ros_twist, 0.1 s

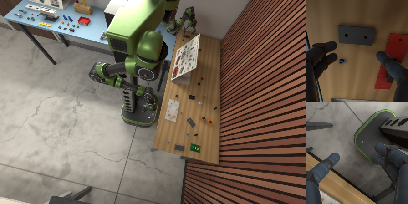R 128 -275 47, -11 -5 -99, -78 63 6, 60, tips 0 -39 146, 12 38 146, -12 38 147. L 362 791 65, 0 0 -100, 100 -1 0, 68, tips 0 43 146, 12 -42 147, -12 -42 147. Base. Camera 133 -630 1069, 1 41 -91, 97 21 11

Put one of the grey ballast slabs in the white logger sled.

right_twist: {linear: {x: 0.000, y: 0.000, z: 0.000}, angular: {x: 0.00, y: 0.00, z: 0.00}}
right_gripper: {position: 0.060}
right_thumb: {thumb_x: 0.000, thumb_y: 0.000, thumb_z: 0.000}
right_index: {index_x: 0.000, index_y: 0.000, index_z: 0.000}
right_middle: {middle_x: 0.000, middle_y: 0.000, middle_z: 0.000}
left_twist: {linear: {x: -0.010, y: 0.038, z: -0.078}, angular: {x: 0.00, y: 0.00, z: 0.00}}
left_gripper: {position: 0.068}
left_thumb: {thumb_x: 0.000, thumb_y: 0.000, thumb_z: 0.000}
left_index: {index_x: 0.000, index_y: 0.000, index_z: 0.000}
left_middle: {middle_x: 0.000, middle_y: 0.000, middle_z: 0.000}
cmd_vel: {linear: {x: 0.000, y: 0.000}, angular: {z: 0.00}}
